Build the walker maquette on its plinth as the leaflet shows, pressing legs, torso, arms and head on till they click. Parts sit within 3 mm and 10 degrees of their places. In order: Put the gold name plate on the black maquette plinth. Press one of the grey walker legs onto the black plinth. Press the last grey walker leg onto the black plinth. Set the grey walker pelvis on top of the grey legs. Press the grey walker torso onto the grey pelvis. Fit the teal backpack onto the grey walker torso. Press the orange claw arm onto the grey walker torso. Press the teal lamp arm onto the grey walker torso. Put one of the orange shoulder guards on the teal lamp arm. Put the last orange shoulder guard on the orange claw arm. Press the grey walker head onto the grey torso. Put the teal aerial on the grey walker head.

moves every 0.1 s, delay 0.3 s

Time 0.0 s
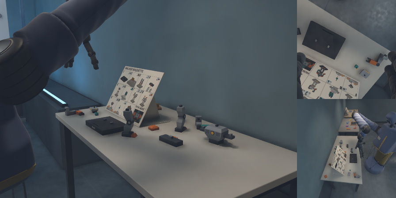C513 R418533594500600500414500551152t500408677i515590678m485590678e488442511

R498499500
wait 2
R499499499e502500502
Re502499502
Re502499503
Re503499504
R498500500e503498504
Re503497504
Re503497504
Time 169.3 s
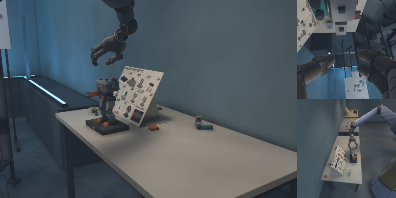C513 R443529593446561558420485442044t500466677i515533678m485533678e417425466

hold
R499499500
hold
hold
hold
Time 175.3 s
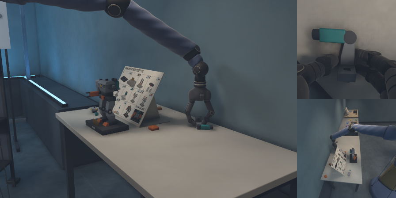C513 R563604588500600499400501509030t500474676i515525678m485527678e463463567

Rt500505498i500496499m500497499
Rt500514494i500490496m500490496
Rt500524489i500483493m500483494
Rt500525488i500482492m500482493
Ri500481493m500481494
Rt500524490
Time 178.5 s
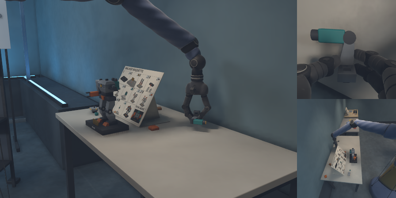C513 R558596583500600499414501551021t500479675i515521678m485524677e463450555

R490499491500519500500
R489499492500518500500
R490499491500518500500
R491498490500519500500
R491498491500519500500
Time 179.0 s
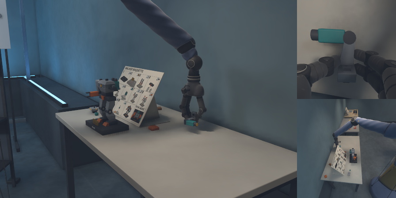C513 R553596579500600499437501578021t500479675i515521678m485524677e463445550

R491499491501518500500e500507497
R490500491500518500500
R490499490500520500500
R490499489500520500500
R489499489500519500500
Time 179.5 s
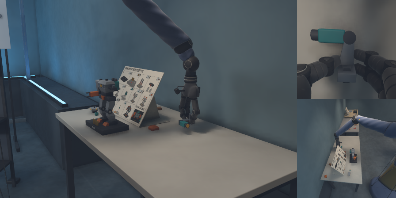C513 R549597574500600498465501594021t500479675i515521678m485524677e462441546

R489498490500518500500
R490498490500518500500
R490499491500519500500
R490499492500519500500
R491498492500518500500
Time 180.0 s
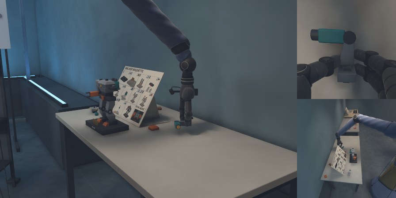C513 R544597569500600498501502600021t500479675i515521678m485524677e461438540

R491498491500518500500
R491499491500519499500
R491499492500519499500
R490499493500518500500
R490499492500518500500
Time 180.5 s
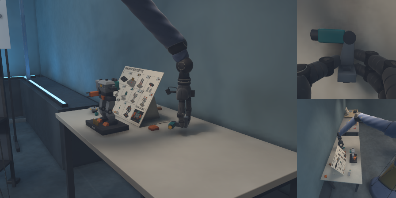C513 R540598565499600498535502594021t500479675i515521678m485524677e459436536

R490500492500519500500
R490500491500519500500e499507495
R490499491500518500500
R490498491500518500500
R490498491500519500500
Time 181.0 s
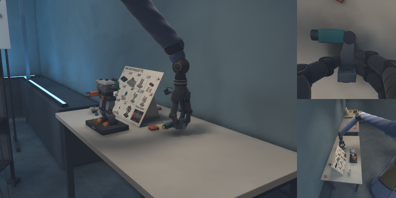C513 R535598561500600498566502575021t500479675i515521678m485524677e458434531

R490499491500519500500
R490500491500519500500
R491500491500518499500
R491500490500518499500
R491500490500518500500
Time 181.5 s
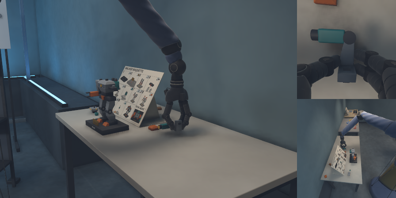C513 R530599556499600498588501548021t500479675i515521678m485524677e456434525

R491500492500519500500
R491501492500519500500
R492502493500517500500
R493502495500514500500
R495502497499511500500
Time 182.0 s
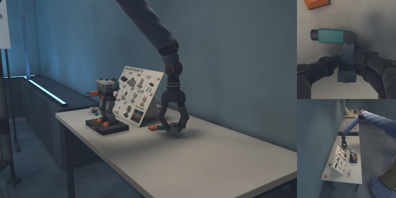C513 R526600551500600498599501516021t500479675i515521678m485524677e454434519

R497501499500507500500m500480492
R497501500500504500500
R497500499500503499500
hold
R498498500500501500500
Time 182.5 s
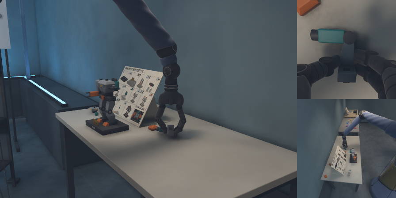C513 R524602549499600497600500492021t500479675i515521678m485524677e453435517

hold
hold
R499499500
hold
R499499500
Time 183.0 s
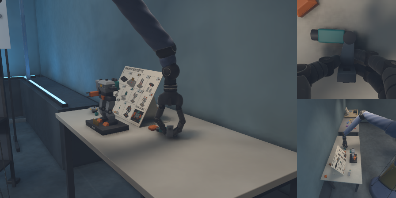C513 R523602549500600497599500488021t500479676i515521678m485523677e453435516

R498501500
R498504499500500501500
R498505500
R499503501501500501500t500511496i500490497m500490497
Rt500501500i500500501m500499500
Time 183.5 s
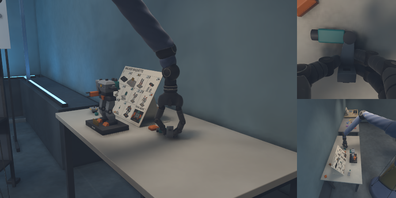C513 R523603548499600497599500488021t500479676i515521678m485523677e453435517

Rt500499500i500502500m500502500
Rt500498500i500503500m500503500
Rt500497500i500504500m500504500
Rt500491500i500510500m500508500
Rt500487500i500512500m500510500
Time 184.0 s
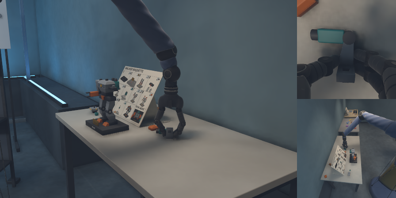C513 R523605549498600498599502488024t500477676i515522678m485525678e454436518

Rt500490500i500512500m500507500
Ri500509500
Ri500504500
Ri500500501
Rt500499500
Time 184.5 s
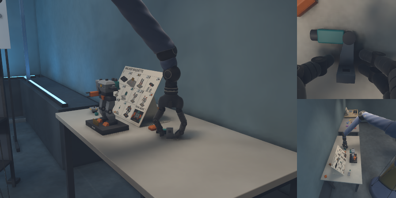C513 R523605549498600498599502488048t500464676i515535678m485535678e454437518

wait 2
R499489500i500498500
R499479501
R500473501i500499500e497497493
R499473500502500500500e495497489
R498478499508500499500e491497481
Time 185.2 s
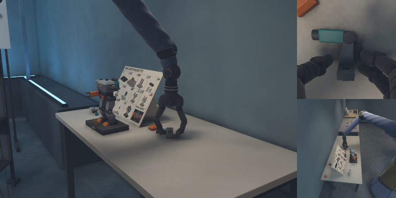C513 R523602548498600498599502488050t500463676i515536678m485535678e453436517

R498484498514500499500e486499472
R498487496517500498500e484503469
R498488494519500498500
R498488494519500498500
R497489492519500498500
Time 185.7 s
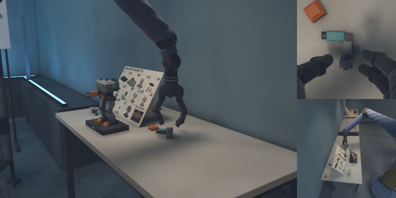C513 R523591549500599512599502489050t500463676i515535678m485535678e447431504

R497490490519500498500
R497492488520500497500
R497495487519500497500
R497498486519500498500
R497499488519500498500
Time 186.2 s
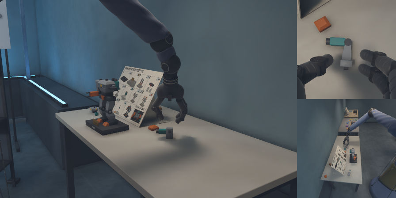C513 R523585545503590543599502489050t500463676i515535678m485535678e435435484

R497500488519500497500
R497501487518500497500
R496502487518500498500
R497503488519500498500
R498505489518500497500
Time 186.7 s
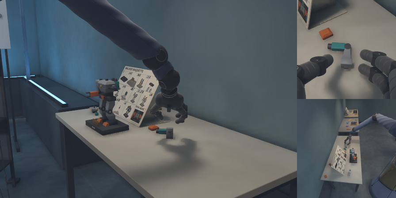C513 R522584539507570571599501490050t500463676i515535678m485535678e421451469

R499506492516500498500
R499506497513500498500
R499505499509501499500
R499503500505501499500
hold
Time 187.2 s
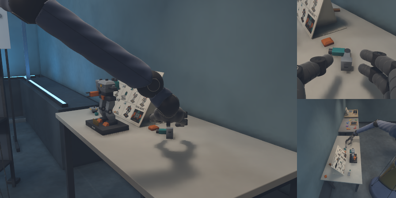C513 R522587533509544589600500490050t500463676i515535678m485535678e412474465

R499499501501500500500
R499498501
hold
hold
hold
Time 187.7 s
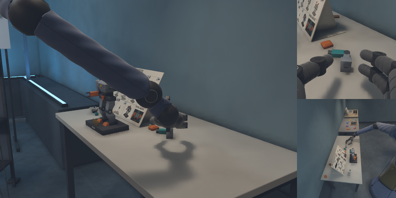C513 R521588533510537592599500490050t500463676i515535678m485535678e411483466

R499499502
R500499503
R500498503
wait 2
R499507507
R499517512
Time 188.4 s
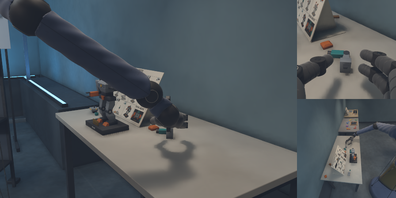C513 R522588533510537592599500490050t500463676i515535678m485535678e411483467

R500521516
R500521515
R500519514
R499515512
R499509510
